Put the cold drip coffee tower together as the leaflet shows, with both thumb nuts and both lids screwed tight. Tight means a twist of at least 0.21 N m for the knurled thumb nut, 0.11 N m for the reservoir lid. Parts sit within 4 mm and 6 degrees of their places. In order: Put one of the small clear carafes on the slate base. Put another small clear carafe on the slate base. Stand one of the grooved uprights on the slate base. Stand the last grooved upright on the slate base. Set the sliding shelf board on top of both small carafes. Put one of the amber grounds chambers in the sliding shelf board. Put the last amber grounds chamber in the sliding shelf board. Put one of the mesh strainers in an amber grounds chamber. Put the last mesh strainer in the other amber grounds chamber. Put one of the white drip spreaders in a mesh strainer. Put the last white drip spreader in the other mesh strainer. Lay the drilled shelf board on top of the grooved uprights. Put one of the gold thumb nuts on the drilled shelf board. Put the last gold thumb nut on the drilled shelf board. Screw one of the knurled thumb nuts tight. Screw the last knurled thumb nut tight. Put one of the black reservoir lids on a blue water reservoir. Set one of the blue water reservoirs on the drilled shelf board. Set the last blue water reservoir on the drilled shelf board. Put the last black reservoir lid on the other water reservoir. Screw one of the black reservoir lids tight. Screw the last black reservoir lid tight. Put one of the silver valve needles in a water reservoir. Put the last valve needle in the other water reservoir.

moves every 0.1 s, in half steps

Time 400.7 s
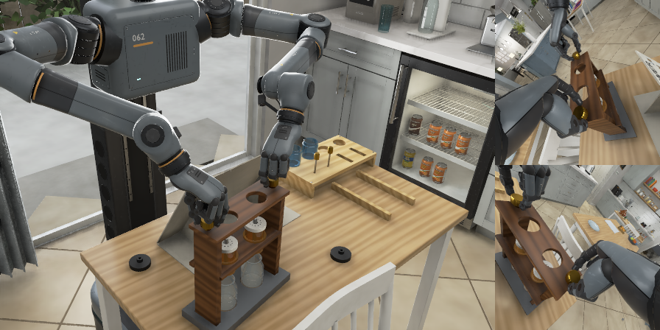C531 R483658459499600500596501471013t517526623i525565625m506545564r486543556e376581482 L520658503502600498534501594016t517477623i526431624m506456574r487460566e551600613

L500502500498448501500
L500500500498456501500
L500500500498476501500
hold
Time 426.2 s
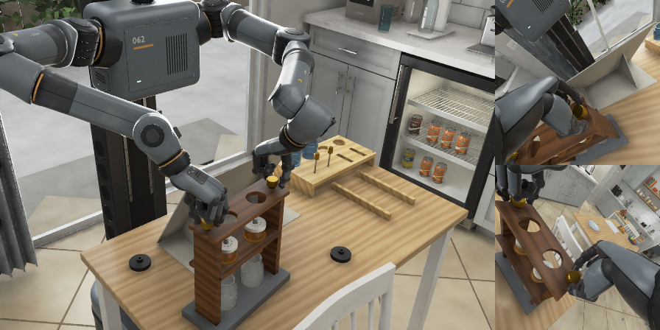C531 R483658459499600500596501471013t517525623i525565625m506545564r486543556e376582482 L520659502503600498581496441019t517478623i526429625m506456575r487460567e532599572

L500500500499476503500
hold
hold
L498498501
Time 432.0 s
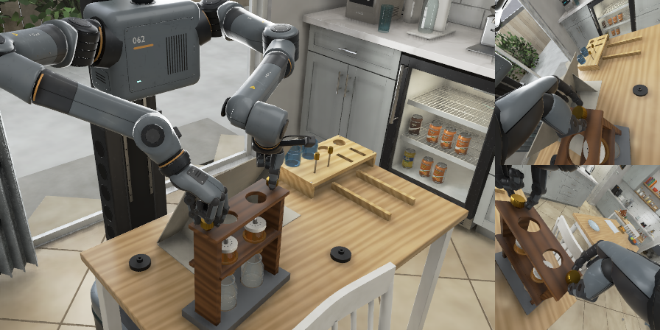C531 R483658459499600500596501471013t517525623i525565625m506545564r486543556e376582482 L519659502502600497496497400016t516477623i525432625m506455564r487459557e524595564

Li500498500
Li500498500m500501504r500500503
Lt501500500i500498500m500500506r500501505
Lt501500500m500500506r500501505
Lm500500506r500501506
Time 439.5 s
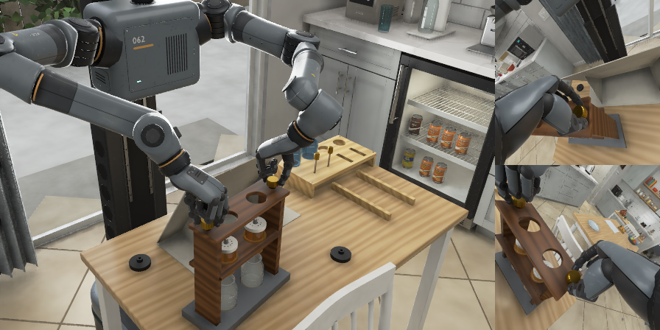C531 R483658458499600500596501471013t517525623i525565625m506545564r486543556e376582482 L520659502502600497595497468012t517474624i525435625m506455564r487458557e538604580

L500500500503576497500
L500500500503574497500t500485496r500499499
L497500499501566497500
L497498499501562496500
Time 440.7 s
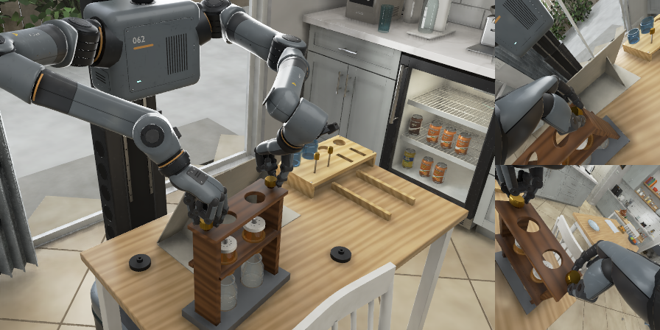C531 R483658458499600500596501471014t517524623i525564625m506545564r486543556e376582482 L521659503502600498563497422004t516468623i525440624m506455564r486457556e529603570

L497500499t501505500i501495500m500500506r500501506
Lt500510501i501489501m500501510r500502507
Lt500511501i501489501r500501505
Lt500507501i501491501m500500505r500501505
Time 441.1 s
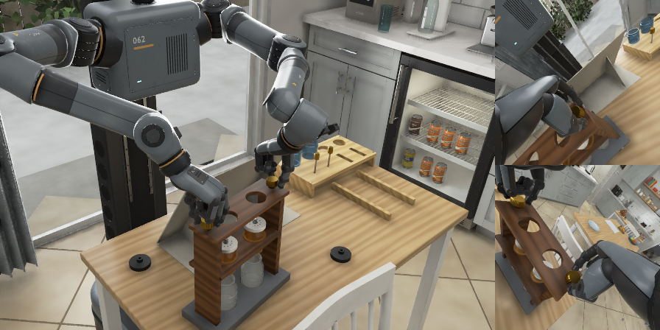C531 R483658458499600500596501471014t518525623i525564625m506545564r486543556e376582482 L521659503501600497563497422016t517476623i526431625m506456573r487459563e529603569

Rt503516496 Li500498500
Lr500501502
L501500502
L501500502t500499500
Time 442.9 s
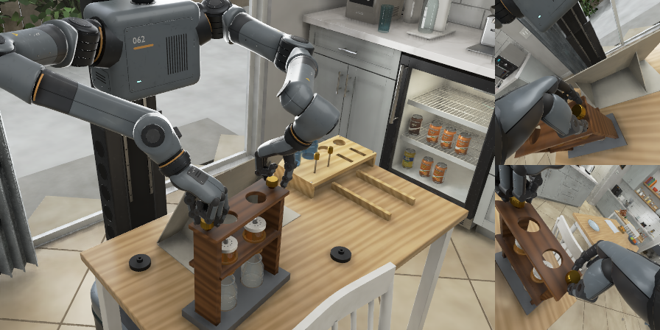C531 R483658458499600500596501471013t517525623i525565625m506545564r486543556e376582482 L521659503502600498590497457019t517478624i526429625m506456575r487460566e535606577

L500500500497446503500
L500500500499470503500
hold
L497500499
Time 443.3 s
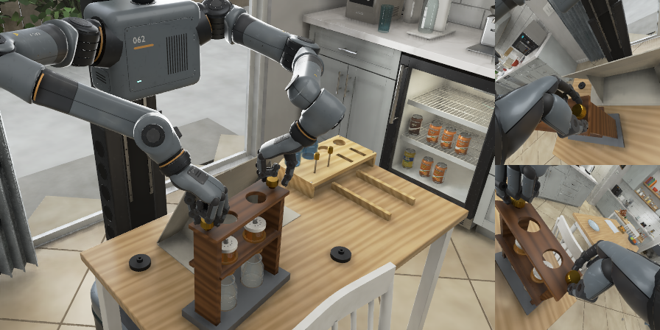C531 R483658459499600500596501471013t517525623i525565625m506545564r486543556e376582482 L521659503502600497598498481019t517478624i526428625m506456575r487460566e539608583

L497500499500500500500i500501501
hold
L500500500i500501500
hold
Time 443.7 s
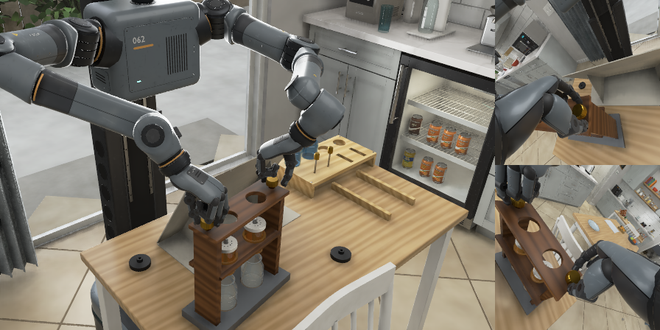C531 R483658459499600500596501471013t517525623i525565625m506545564r486543556e376582482 L520659502502600497598498481019t517478624i526429625m506456575r487460566e539608583

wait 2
Lt500499500
Lt500495500
hold
Lt500495500
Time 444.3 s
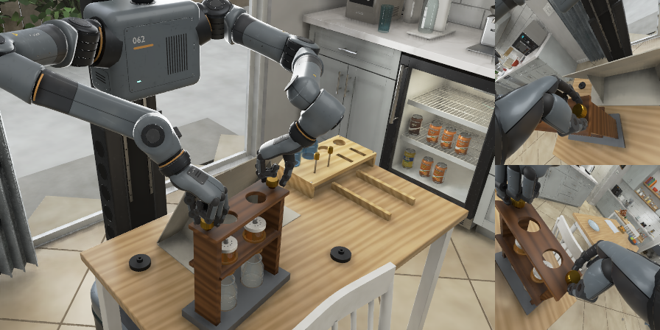C531 R483658458499600500596501471013t517525623i525565625m506545564r486543556e376582482 L520659502502600497598498481015t517474624i526429625m506456575r487460566e539608583

Rt501516496 Lt500496500
Lt500496500
Lt500496500
Lt500497499i499505499
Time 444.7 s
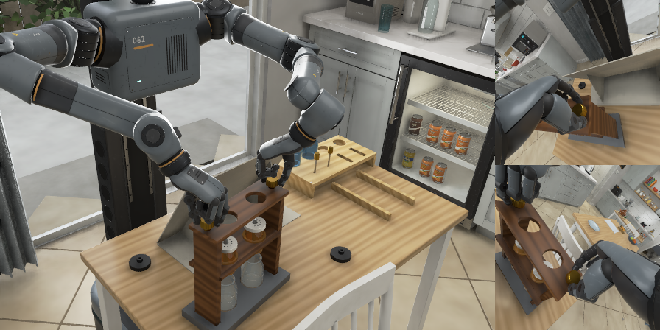C531 R483658459499600500596501471013t516525623i525564625m506545564r486543556e376582482 L521659502502600497598498481012t517471624i526429625m506456575r487460566e539608583

Lt500493498i499509498m500500497r500500497
Lt501490497i499512497
Lm500500497r500500497
Lt501489497i499512497m500500497r500500497
Lm500500497r500500497
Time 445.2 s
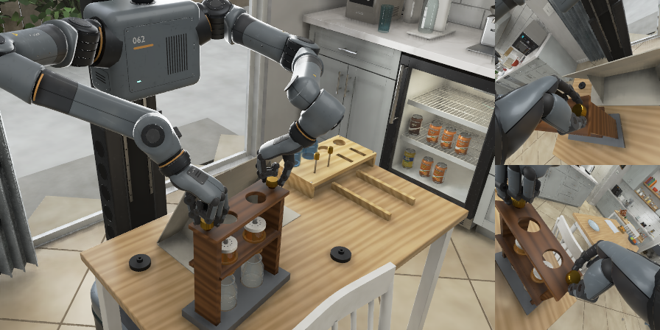C531 R483658459499600500596501471013t516525623i525564625m506545564r486543556e376582482 L521659502502600497598498481010t517470623i526431625m506456571r487460563e539608583

Lm500500497r500500497
Lt501491498i499510498m500500497r500500497
Lt501495499i500506499m500500497
Lm500500497r500499498
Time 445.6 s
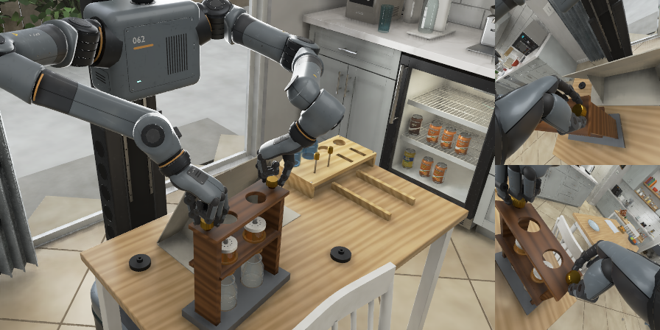C531 R483658459499600500596501471013t516525623i525565625m506545564r486543556e376582482 L521659502502600497598498481011t516471623i526431625m506456567r487460559e539608583

Rt504516496 Lm500500497
Lr500499499
hold
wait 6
L500498500500502500500
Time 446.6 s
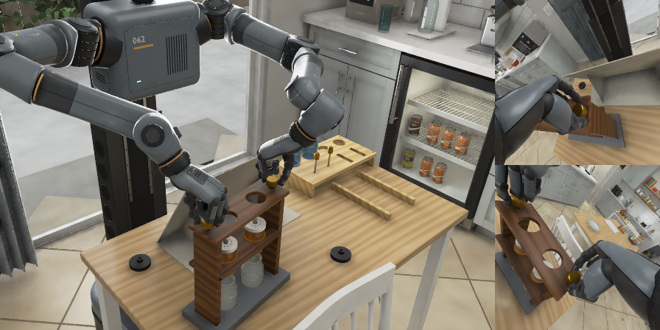C531 R483658459499600500596501471013t517525623i525565625m506545564r486543556e376582482 L521659502502600497598498481011t517471624i526431625m506456564r487459558e539608583

L500498500500512500500
L500500500500520500500
L499500498499522498500
L497500499501520497500
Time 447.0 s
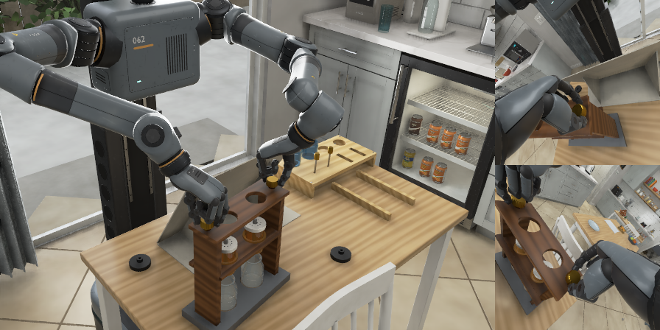C531 R483658459499600500596501471013t517525623i525565625m506545564r486543556e376582482 L521659502502600497595497468011t517471624i526431625m506456564r487459558e537608580

L498500501502522499500t500493498i499508498r500499499
L500498500500522500500t500491498i499509498m500499500
L500498500500522500500t500489497i499510497r500499499
L499500498501522497500t500488497i499512497m500499499
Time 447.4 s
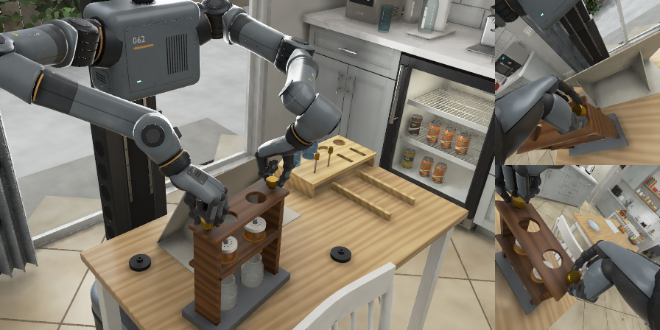C531 R483658459499600500596501471013t517525623i525564625m506545564r486543556e376582482 L521659502501600497588497453010t518470623i525432624m506455564r486458557e534607576

L498500501501522497500t500487496i499513496
L498498501500522500500t500486495i499514496
L499498498500522500500
L499498498500522500500t499487496
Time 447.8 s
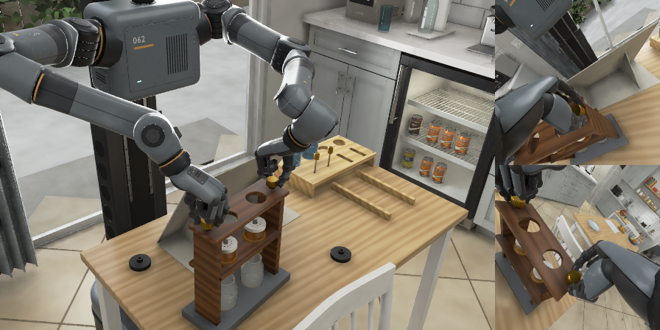C531 R483658458499600500596501471013t516525623i525564625m506545564r486543556e376582482 L521659502502600497580497439008t518469623i525433624m506455563r486457556e532606573

L498498501500522500500
L498498501499522498500
L497498499501522497500
L497498499502524499500
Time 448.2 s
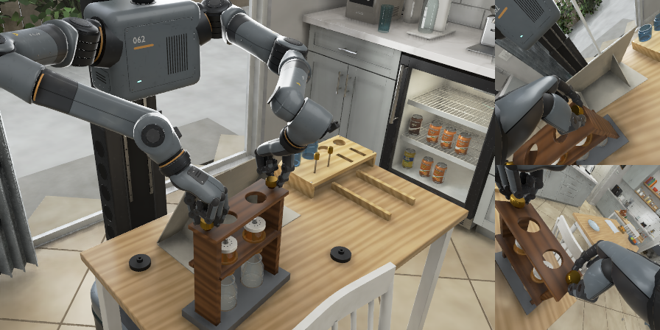C531 R483658458499600500596501471013t516525623i525564625m506545564r486543556e376582482 L521660503502600498569497427006t517467622i525435624m506455563r486457556e529606570

L498498501500522500500
L498498501500522500500t500488496i499511497
L498498501500522500500
L497498499499522498500t501489497i499510497
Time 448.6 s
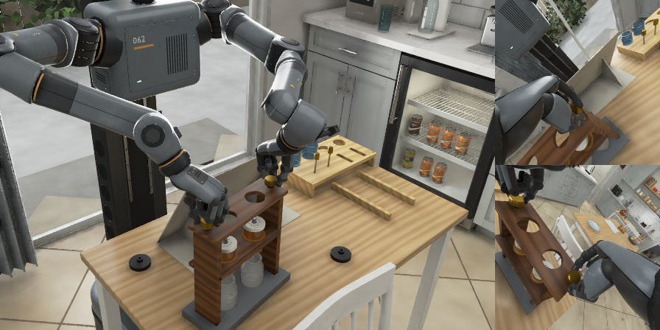C531 R483658459499600500596501471013t516525623i525564625m506545564r486543556e376582482 L522660503501600498556497417001t517464622i525438623m506455563r486457556e527605569

L498498501499522498500
L498498501500522500500t501490497i499509497
L498498501500522500500t501490497i499508498
L498498501500520500500
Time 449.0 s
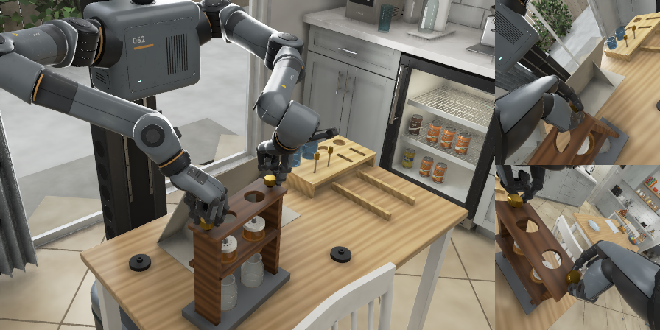C531 R483658459499600500596501471013t517525623i525564625m506545564r486543556e376582482 L522659503502600497542497409000t517460621i524446621m506455563r486457556e527602567

Lt501491497
L496498501502504499500t501491498i500504499
Lt501491497
L496500501500500500500t501490497i500505498
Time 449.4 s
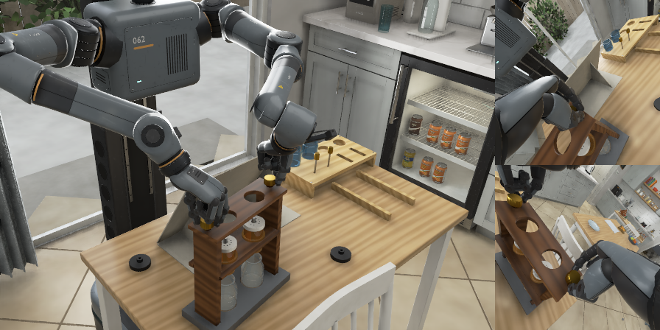C531 R483658459499600500596501471013t517525623i525564625m506545564r486543556e376582482 L522659503502600498539497408000t518459622i524447622m506455563r486457556e526600566

L497500503
Lt501490497
L496500501
Li500505498
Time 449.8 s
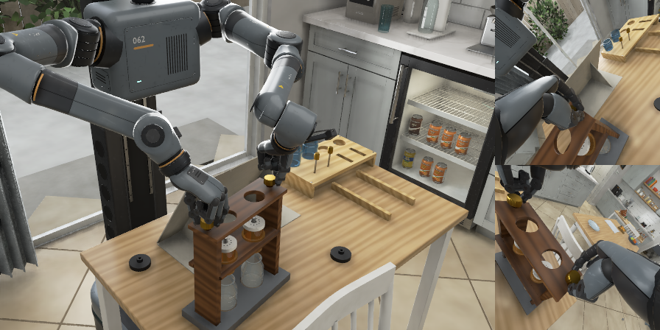C531 R483658459499600500596501471013t517525623i525564625m506545564r486543556e376582482 L522659503502600498539497408000t518459622i524448621m506455563r486457556e526600566

Lt501490496
L498500501
Lt500499499i500498501m500501504r500501503
Lt499512502i501488503m500500506r500501505
Lt499519502i501482503m500501508r500503507
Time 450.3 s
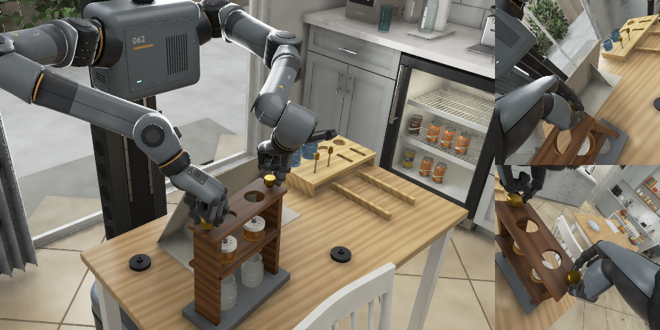C531 R483658458499600500596501471013t517525623i525564625m506545564r486543556e376582482 L522659503502600498539497408000t518461622i524445623m506455567r487458559e526600566

L499500503t499520501i501483502m500500506r500502507
Lt500511500i501488501m500500505r500501505
Li500497500m500500504
hold
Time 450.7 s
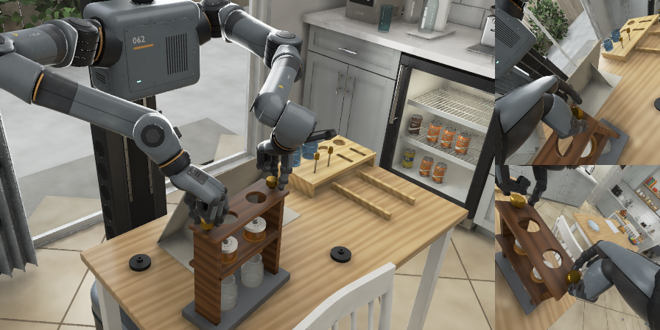C531 R483658458499600500596501471013t517525623i525565625m506545564r486543556e376582482 L522659503502600498539497408021t517479623i526427625m506456574r487460566e526600566

Li500502500
hold
Lt500499500
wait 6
L500498500500494500500
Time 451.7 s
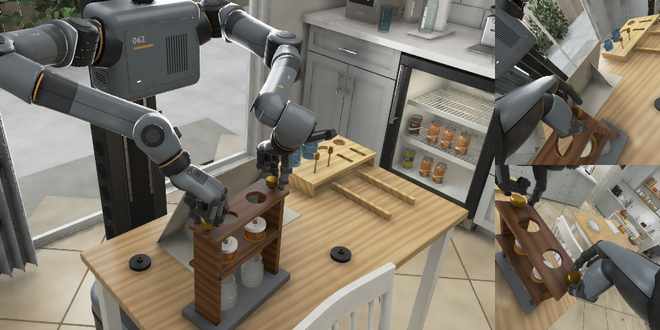C531 R483658459499600500596501471013t517525623i525565625m506545564r486543556e376582482 L522659503502600498539497408019t517478623i526429625m506456575r487460566e526600566

L499498496498476501500
L500500494498462501500
L500500494498454501500
L501500496499454503500
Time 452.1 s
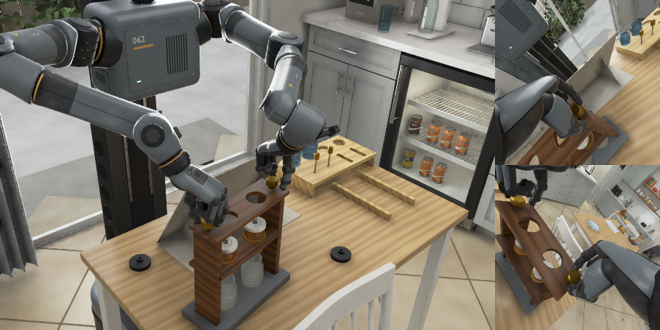C531 R483658458499600500596501471013t517525623i525565625m506545564r486543556e376582482 L522659502502600497560496420019t517478623i526429625m506456575r487460566e527601568

L501500497499454503500
L499500496499452503500
L499498496498454501500
L496500495498454501500i500502500
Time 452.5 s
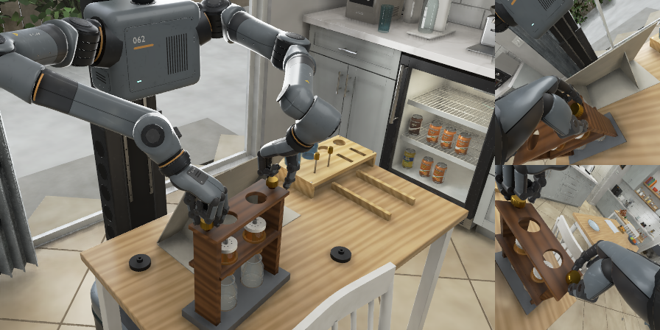C531 R483658459499600500596501471013t516525623i525565625m506545564r486543556e376582482 L523659502502600498584497446020t517478623i526427625m506456575r487460566e532603573

L500500500500512500500
Li500504499
hold
Li500504499
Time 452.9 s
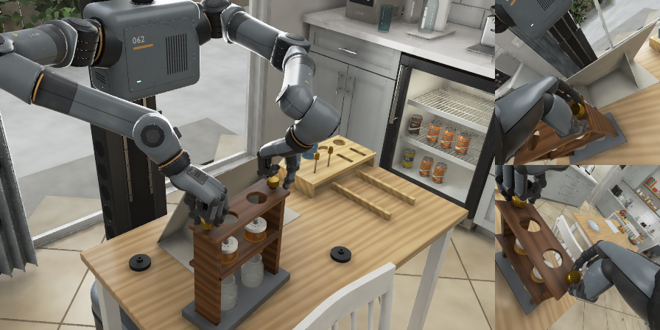C531 R483658458499600501596501471013t516525623i525565625m506545564r486543556e376582482 L522659501502600498581497442020t517478623i526427625m506456575r487460566e531603572

L503498501500500500500
Lt500506500i500499500
L500500500500504500500t500510500i501493500
L497500499500508500500i501492500
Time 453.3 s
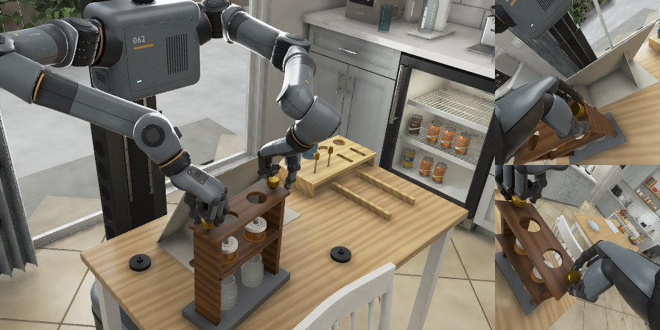C531 R483658459499600500596501471013t516525623i525565625m506545564r486543556e376582482 L523659502502600498581497441026t517483623i526425625m506456575r487460566e531603572

L498500501500508500500i501492500
L500500500500508500500i500497500
L501500502502510499500
L500500500502508499500i500501500
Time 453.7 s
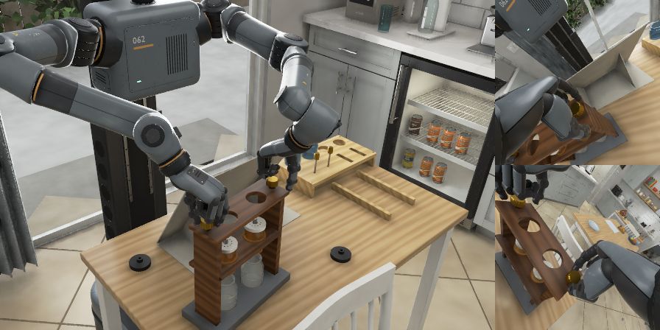C531 R483658459499600500596501471013t517525623i525565625m506545564r486543556e376582482 L522659502502600498576497436034t517488623i527418625m506456575r487460566e530603570

L500500500500508500500e496490495
L500500500500508500500
L500498500499508498500
hold
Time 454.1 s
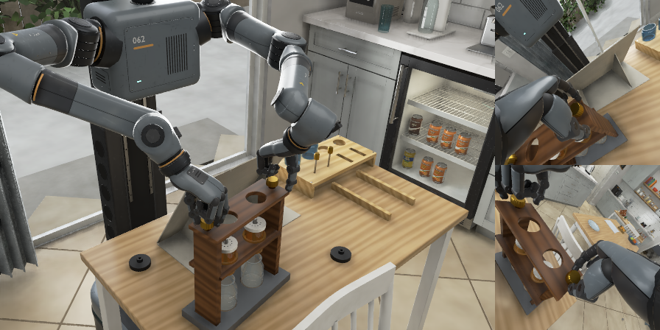C531 R483658459499600500596501471013t517525623i525565625m506545564r486543556e376582482 L522659501502600498572497431034t517488623i527419625m506456575r487460566e529602569

hold
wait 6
Rt505516496
hold
hold
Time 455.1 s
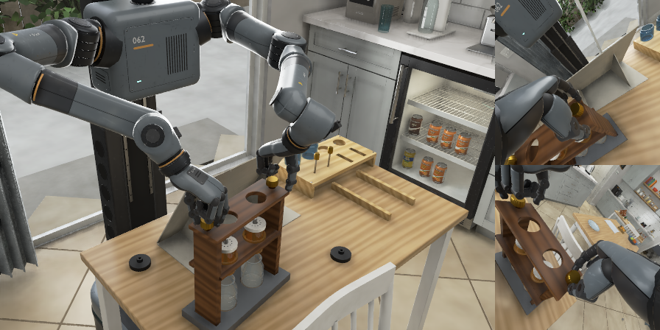C531 R483658458499600500596501471013t517525623i525565625m506545564r486543556e376582482 L522659501503600498572497431034t517488623i527419625m506456575r487460566e529601569

hold
hold
hold
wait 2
L500500500500488500500
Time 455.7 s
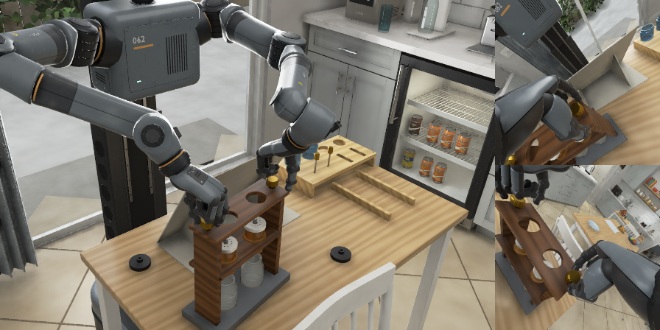C531 R483658458499600500596501471013t518525623i525565625m506545564r486543556e376582482 L522659501503600498573497431034t517488623i527419625m506456575r487460566e529601569

L497500499498464501500
Rt503516496 L498500501498448501500
L500498500499442503500
L500498500499442503500
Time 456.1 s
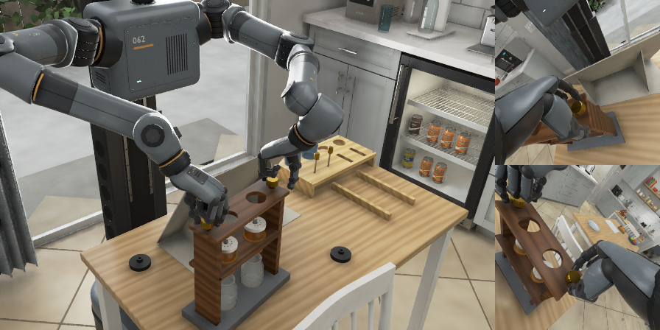C531 R483658459499600500596501471013t518525623i525565625m506545564r486543556e376582482 L522659501503600498593497463034t517488623i527419625m506456575r487460566e534603575

L500500500499442503500
L500500500499456503500
L500500500499478503500
hold
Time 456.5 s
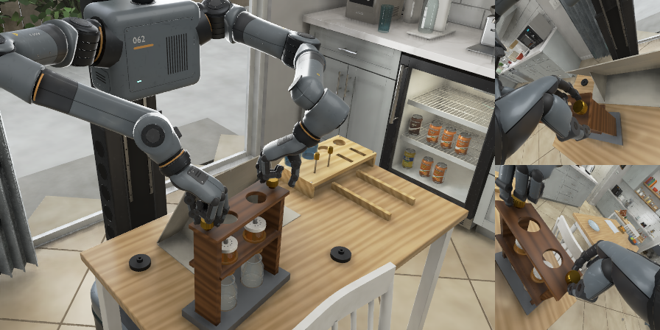C531 R483658459499600500596501471013t517525623i525565625m506545564r486543556e376582482 L522659501502600498599498489034t517488623i527419625m506456575r487460566e540605583

L499500498
hold
hold
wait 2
L498500501t500495500i499505500
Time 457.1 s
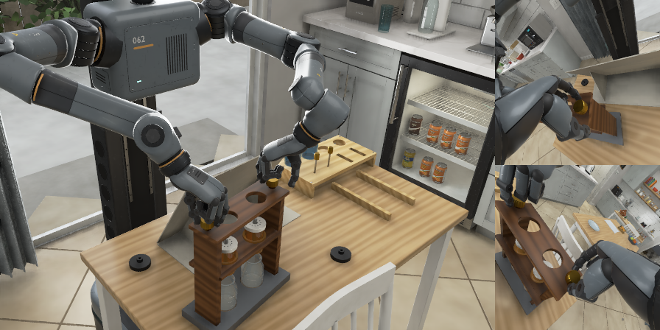C531 R483658458499600500596501471013t517525623i525565625m506545564r486543556e376582482 L522659501502600498599498489034t517488623i527419625m506456575r487460566e539605583

hold
Lt500495500i500505500
Lt500496500i500499500
Rt502516496
Lt500497500
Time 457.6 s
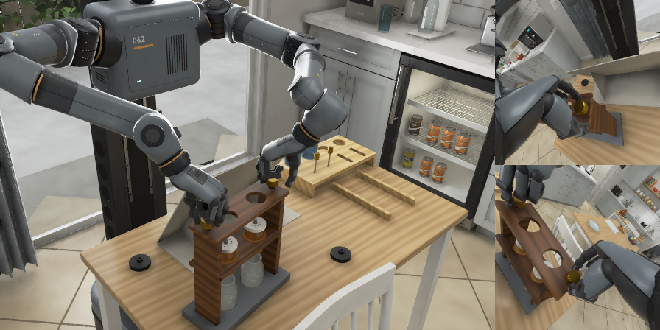C531 R483658459499600500596501471013t517525623i525565625m506545564r486543556e376582482 L522659501502600498599498489026t517481623i526421625m506456575r487460566e539605583

Lt500497500
Lt500497500
Lt500497500
Lt500497500
Lt500497500
Lt500497500
Lt500497500
hold
Lt500497500
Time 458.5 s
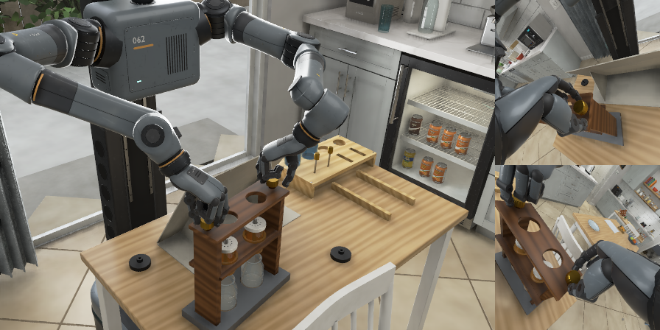C531 R483658458499600500596501471013t517525623i525565625m506545564r486543556e376582482 L522659501502600498599498489019t517474623i526421625m506456575r487460566e539605583

hold
Lt500497500
hold
Lt500498500
Lt500498500
hold
Lt500498500
Lt500498500
Lt500498500
Lt500498500
Lt500498500
Lt500498500
